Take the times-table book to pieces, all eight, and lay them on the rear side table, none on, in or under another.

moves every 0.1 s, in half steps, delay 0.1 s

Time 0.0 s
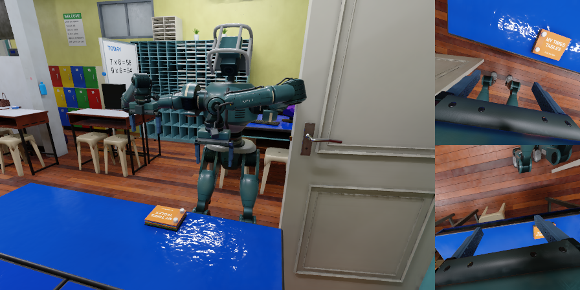C519 R418559484500600505599501484110e383540542 L499574438500600502402499520110e568514457

hold
E508499
E528497
E557494
E589490
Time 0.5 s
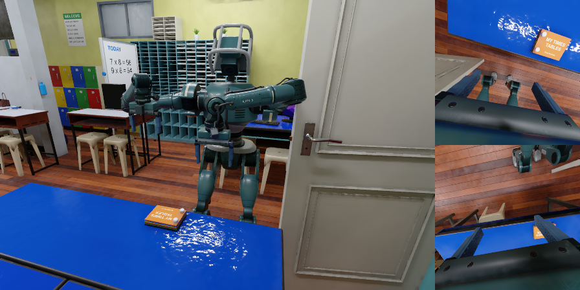C519 R418559484500600505599501484110e383540542 L499574438500600502402499520110e568514457

E618487
E639485
E651484
E654484
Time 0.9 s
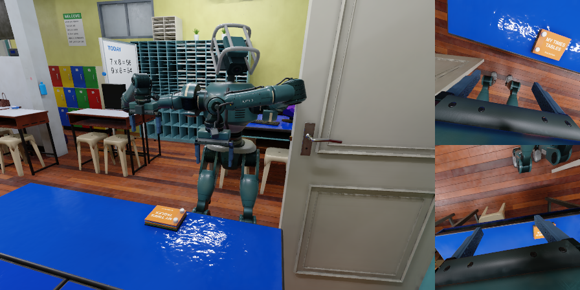C519 R418559484500600505599501484110e383540542 L499574438500600502402499520110e568514457

E646484
E630486
E606488
E575492
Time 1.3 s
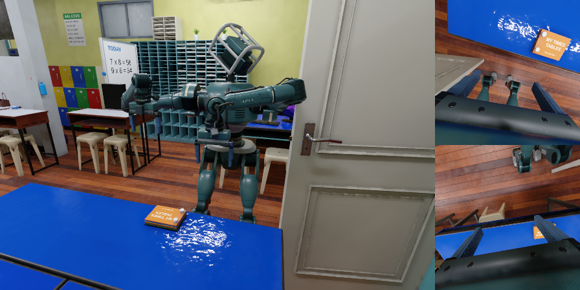C519 R418559484500600505599501484110e383540542 L499574438500600502402499520110e568514457

hold
hold
hold
hold
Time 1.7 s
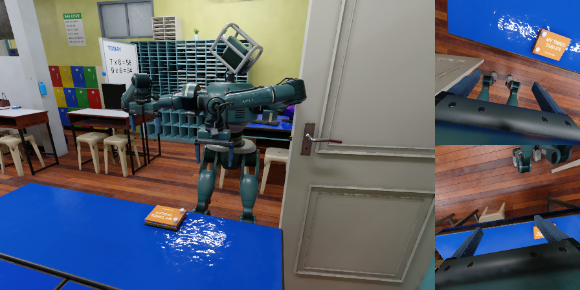C519 R418559484500600505599501484110e383540542 L499574438500600502402499520110e568514457

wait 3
E498500
E488499
E470499
E448498
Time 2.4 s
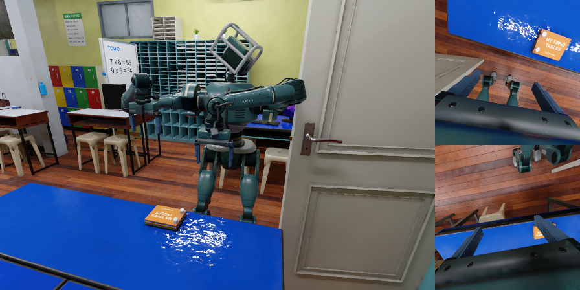C519 R418559484500600505599501484110e383540542 L499574438500600502402499520110e568514457

E424497
E402496
E381496
E362495
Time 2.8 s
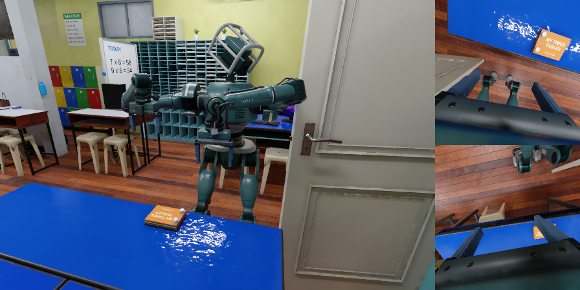C519 R418559484500600505599501484110e383540542 L499574438500600502402499520110e568514457

E347495
E335494
E327494
E322494
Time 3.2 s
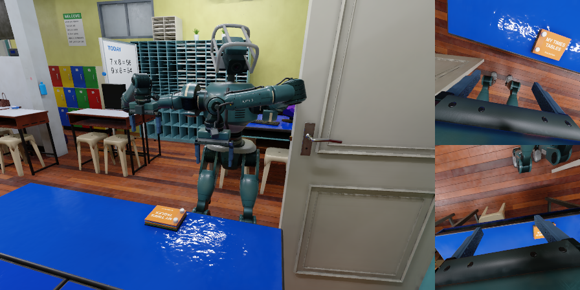C519 R418559484500600505599501484110e383540542 L499574438500600502402499520110e568514457

E321494
E324493
E330494
E341494
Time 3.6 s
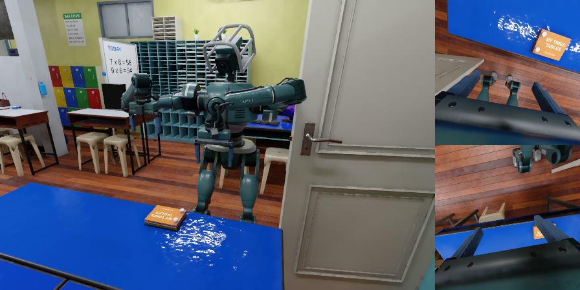C519 R418559484500600505599501484110e383540542 L499574438500600502402499520110e568514457

E355495
E371495
E390496
E412497
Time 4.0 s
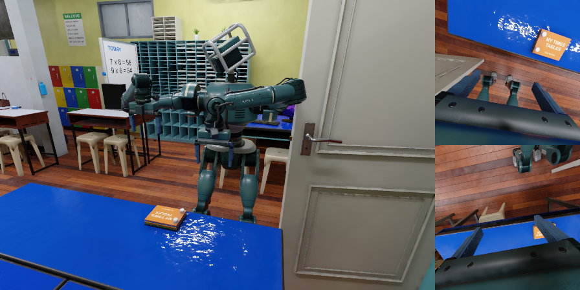C519 R418559484500600505599501484110e383540542 L499574438500600502402499520110e568514457

E435498
E460499
hold
hold
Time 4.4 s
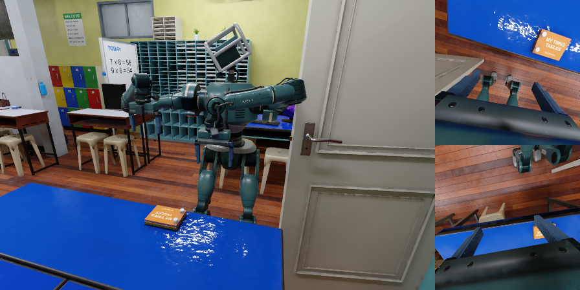C519 R418559484500600505599501484110e383540542 L499574438500600502402499520110e568514457

hold
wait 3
E501500
E511502
E534507
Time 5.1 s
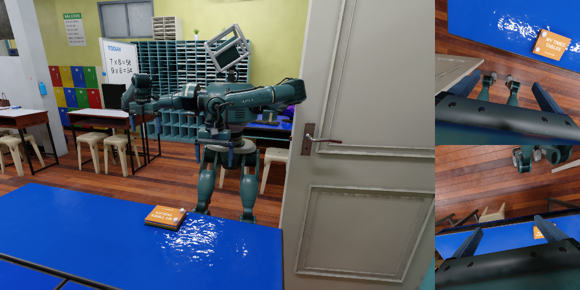C519 R418559484500600505599501484110e383540542 L499574438500600502402499520110e568514457

E566515
E598522
E622528
E636531
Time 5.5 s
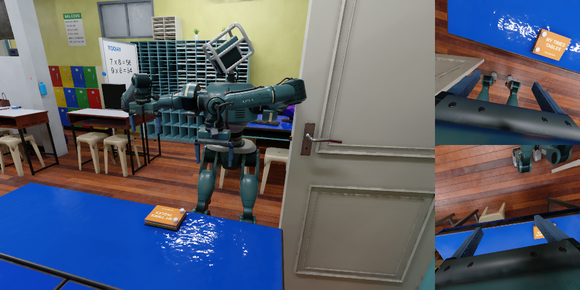C519 R418559484500600505599501484110e383540542 L499574438500600502402499520110e568514457

E639532
E628529
E605524
E572517
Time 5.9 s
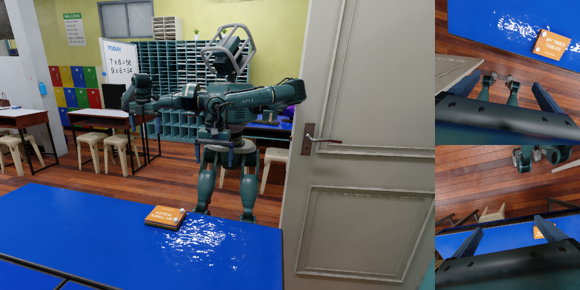C519 R418559484500600505599501484110e383540542 L499574438500600502402499520110e568514457

hold
hold
hold
hold
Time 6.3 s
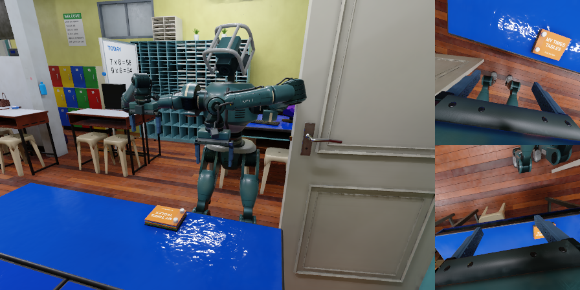C519 R418559484500600505599501484110e383540542 L499574438500600502402499520110e568514457

hold
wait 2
R503506494503506496500
R507514484505514493500e502500487
R512520475508520489500e501498486
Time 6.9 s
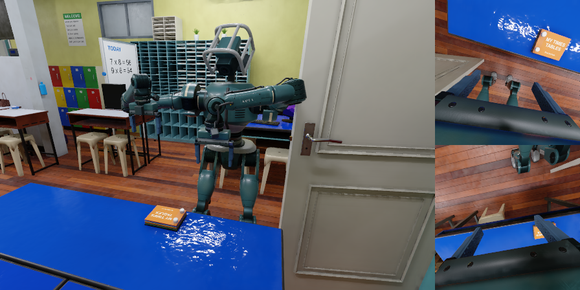C519 R419560483502600506598499480110e383540542 L499574438500600502402499520110e568514457

R515524469508526486500
R517528465509528484500
R517530464509528484500
R515528465508530486500
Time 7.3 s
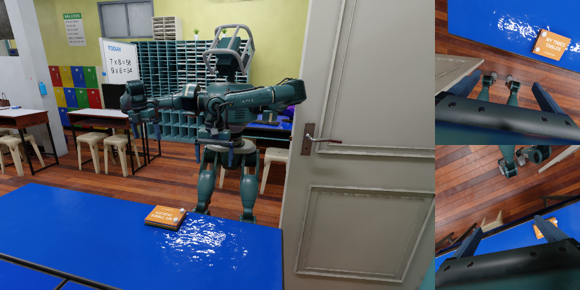C519 R421566476515598511592491461110e384541537 L499574438500600502402499520110e568514457

R515528465508530486500
R517528465509528484500
R517526465509528484500
R517526464509528484500
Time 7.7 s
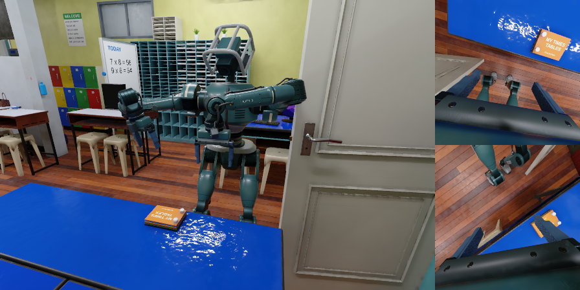C519 R424573468529595514579484441110e386545532 L499574438500600502402499520110e568514457

R516528462507528484500
R516528462508530486500
R517526464510530485500
R517524464509528484500
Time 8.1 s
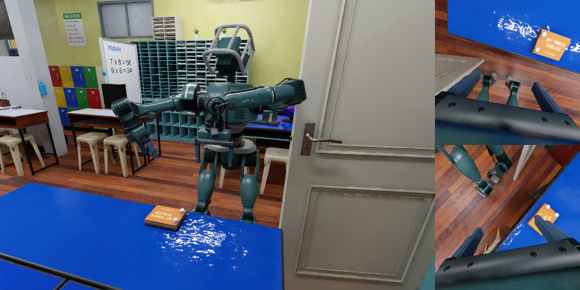C519 R427580460543589512561481423110e388549527 L499574438500600502402499520110e568514457

R517524464509528484500
R516524462507528484500
R514526463508528486500
R514528463510528485500
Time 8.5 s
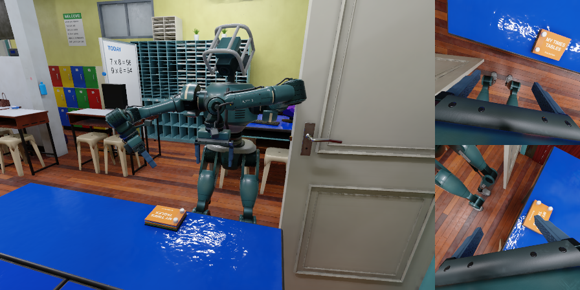C519 R431586453556582508541481411110e390553523 L499574438500600502402499520110e568514457

R514528463509528484500
R516526462507530484500
R515526460507530484500
R515526460509528484500
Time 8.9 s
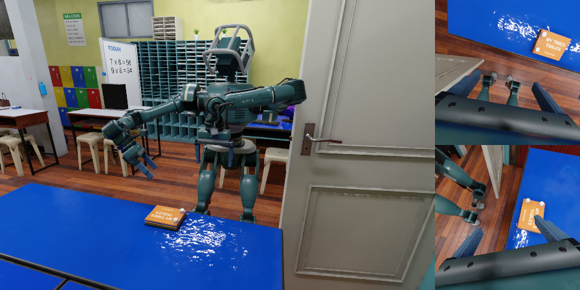C519 R434592445566575500517485403110e393557520 L499574438500600502402499520110e568514457

R515526460510528485500
R515526460508528486500
R515524460507530484500
R513524461509530484500
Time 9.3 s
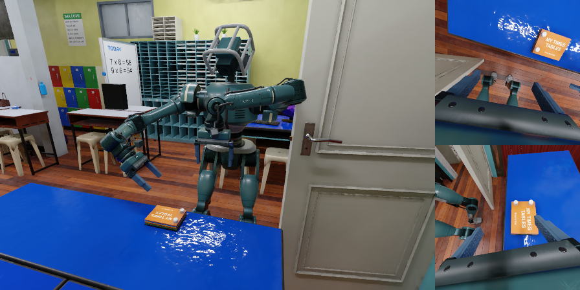C519 R437598437574567490494491401110e396562517 L499574438500600502402499520110e568514457

R514528463508526486500
R517538464505516493500
R518548467501506497500
R520554466
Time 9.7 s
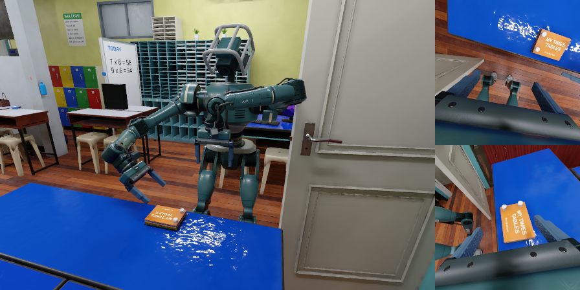C519 R441606429577561481478498402110e400566513 L499574438500600502402499520110e568514457

R521552468
R518542474
R511530483
R506516490
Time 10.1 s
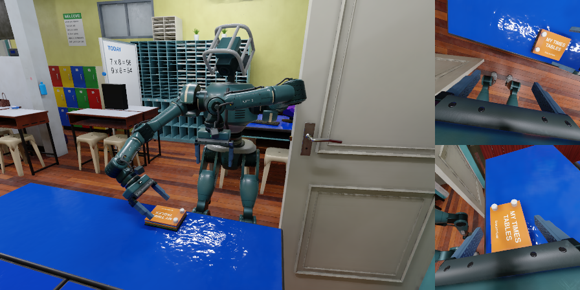C519 R445617423577561481478498402110e408570506 L499574438500600502402499520110e568514457

hold
hold
hold
R501502502
R503506501
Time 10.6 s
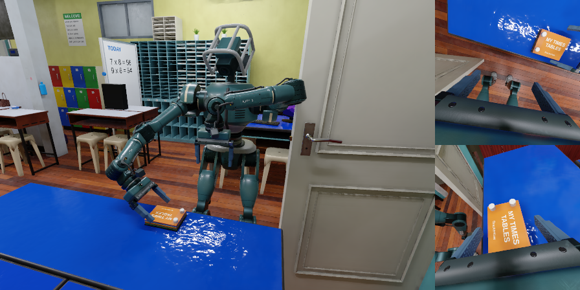C519 R446618422577561481478497403110e410571505 L499574438500600502402499520110e568514457

R504510500
R505510502
R505510502
R505510502
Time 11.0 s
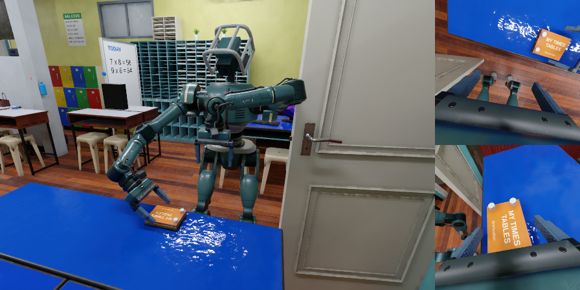C519 R446620422577561481478497403110e411571505 L499574438500600502402499520110e568514457

R505510502502500499500
R505510502
R505510502
R505510502
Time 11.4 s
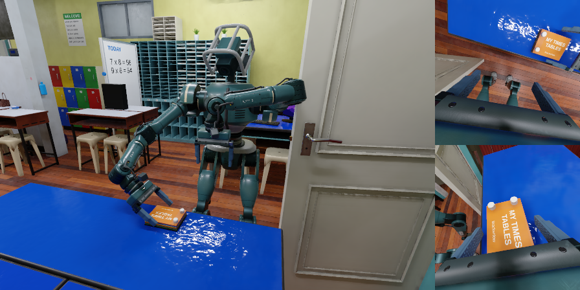C519 R448622423577561481478498403110e412572505 L499574438500600502402499520110e568514457

R504510500
R503510501
R504510503
R504508500
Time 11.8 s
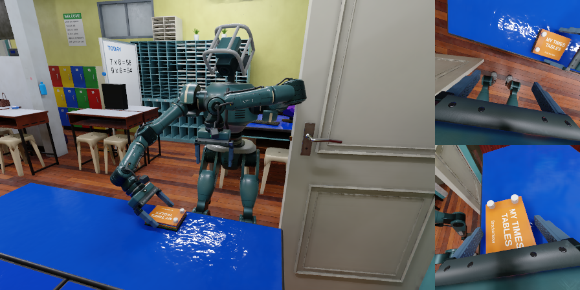C519 R449624423577561481478498403110e412573505 L499574438500600502402499520110e568514457

hold
R500500500
hold
R500500500500500500460
R500500500500500500460
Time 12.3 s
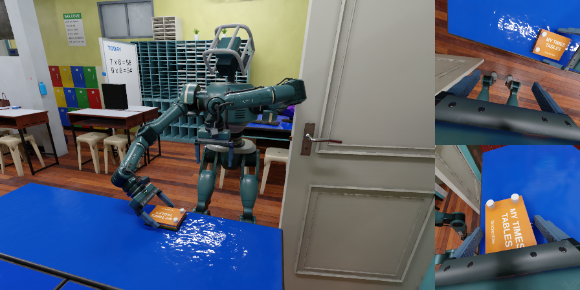C519 R449625423577561481478498403110e413574505 L499574438500600502402499520110e568514457

R500500500500500500460
R500500500500500500460
R500500500500500500460
R500500500500500500490
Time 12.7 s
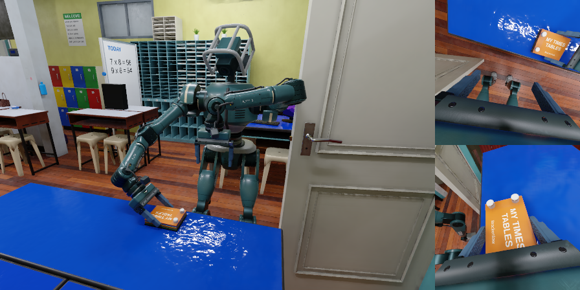C519 R449625423577561481478498403090e413574505 L499574438500600502402499520110e568514457

R500500500500500500490
R500500500500500500490
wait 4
R500496500
R500490500
R500482500
R500476500500500500500
R499472503
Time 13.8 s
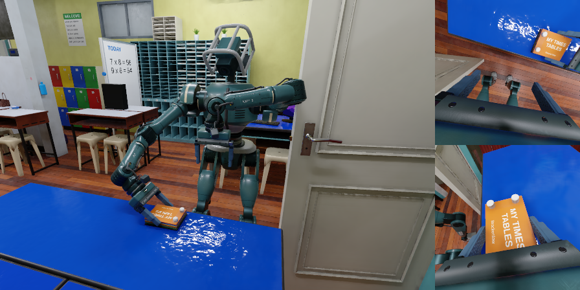C519 R449623423577561481478498403090e412573505 L499574438500600502402499520110e568514457

R500468504
R499460510
R497452515
R499450519
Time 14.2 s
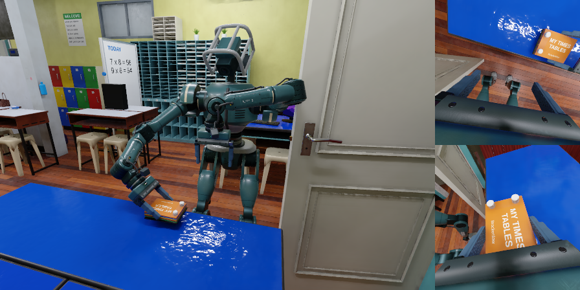C519 R449616424577561481478498403090e408571507 L499574438500600502402499520110e568514457

R500450521
R497456527
R494460535500498500500
R494466547500496500500
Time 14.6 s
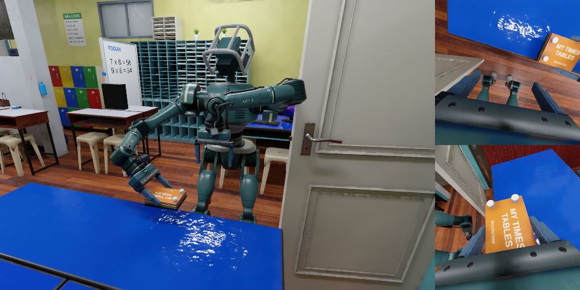C519 R449606429577561481478498403090e402568512 L499574438500600502402499520110e568514457

R495470553499496498500
R494472556501496497500
R494470556
R494468556500496500500e470476546
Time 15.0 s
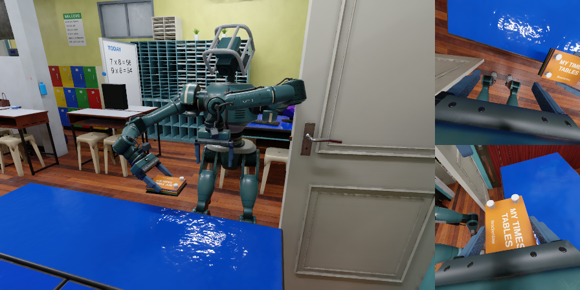C519 R447599440577561483480498402090e395565522 L499574438500600502402499520110e568514457

R495468553e473472542
R495474544500496500500
R495482532
R497490515
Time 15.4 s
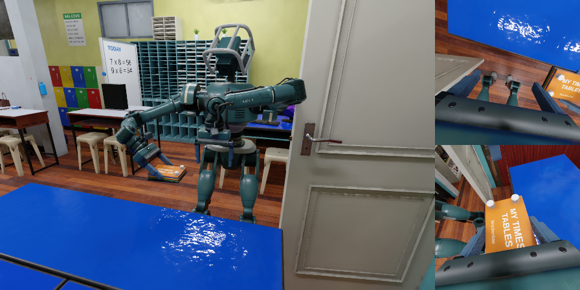C519 R446592452578561485482498402090e389560531 L499574438500600502402499520110e568514457

R500496504
hold
hold
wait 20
B499498500
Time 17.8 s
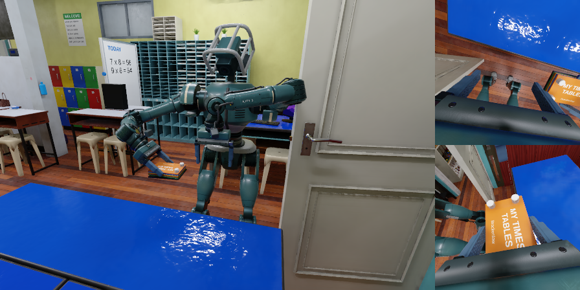C519 R446591454578561485483498402090e388559533 L499574438500600502402499520110e568514457

B496492500
B493484500
B490477500
B488473500
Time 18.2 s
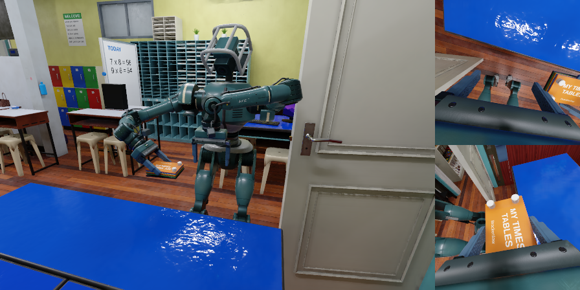C519 R442591457578561485483498401090e385559535 L495574441500600502402499520110e565514459

B487471500
B487471500
B488474500
B491480500
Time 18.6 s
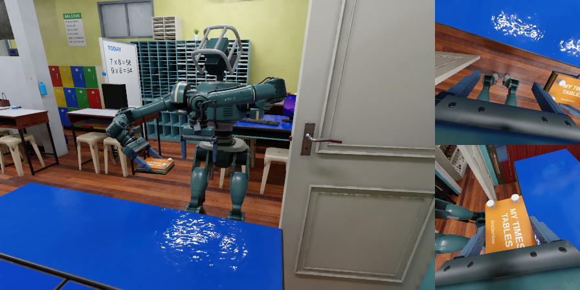C519 R430591465578561485483498402090e374559543 L483574449500600502402499520110e554514467

B494488501
B497495501
B495500500
B487501500
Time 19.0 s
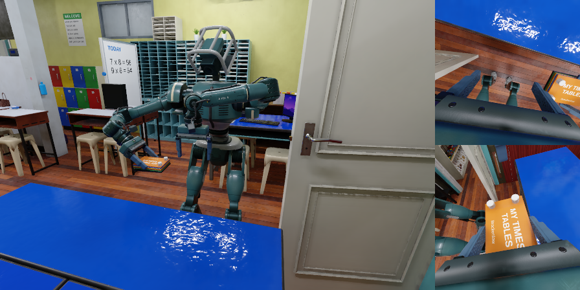C519 R426591468578561485483498401090e368559547 L479574453500600502402499520110e548514471

B476501500
B466500500
B458499500
B451499500
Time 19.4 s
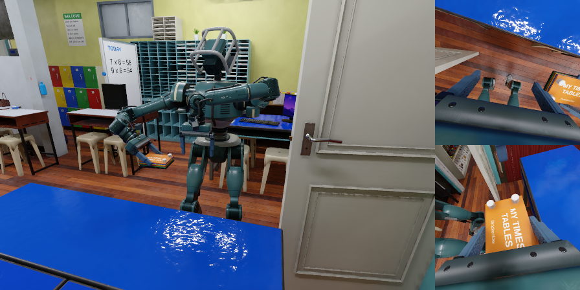C519 R429591480578561485483498401090e371559556 L482574464500600503402499520110e551514481

B444500500
B440500500
B436500500
B434500500
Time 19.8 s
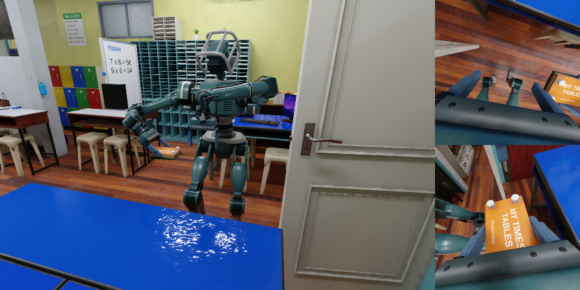C519 R434591505578561485483498401090e376559580 L487574489500600502402499520110e555514504

B434500500
B435500501
B437500501
B440500500
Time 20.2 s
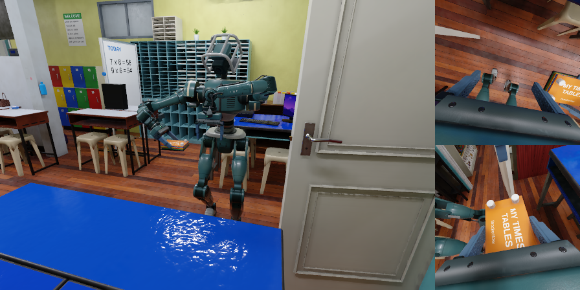C519 R440591534578561485483498401090e381559609 L493574518500600502402499520110e562514533

B445500500
B451500500
B459500500
B467500500
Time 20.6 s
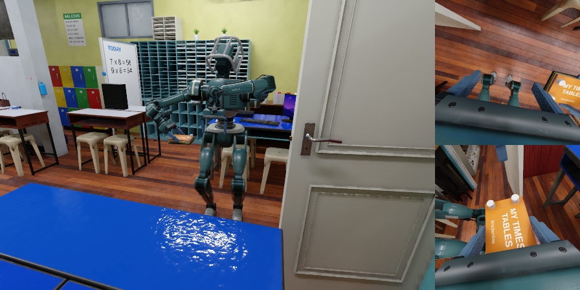C519 R444591557578561485483498401090e386559634 L497574542500600502402499520110e567514558

B476500500
B486500500
hold
B500500503
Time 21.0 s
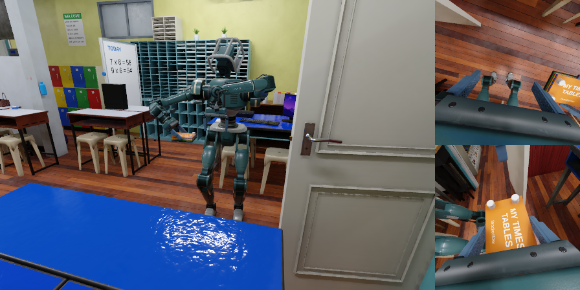C519 R446591566578561485483498401090e389559645 L499574551500600502402499520110e569514569

B500500507
B500500511
B500500513
B499500514
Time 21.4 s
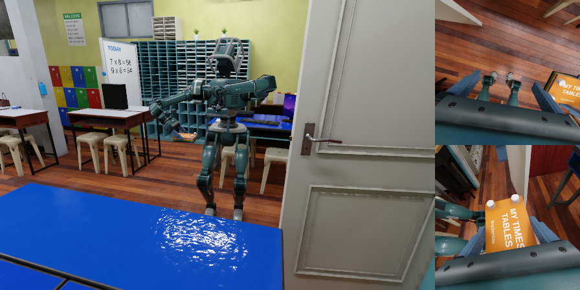C519 R449591564578561487486498401090e389559642 L502574550500600502402499517110e571514570

B499500512
B500500508
hold
B500500501
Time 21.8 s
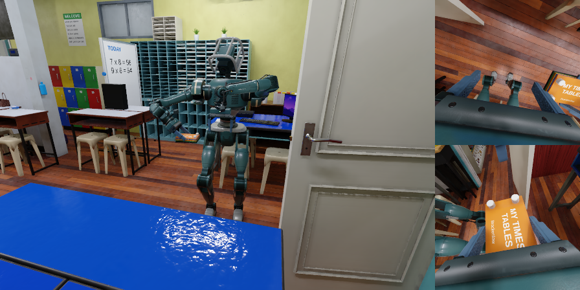C519 R452591562578561490489498401090e390559637 L506574549500600502401499514110e574514572

hold
B500500501
B500500502
B500500503
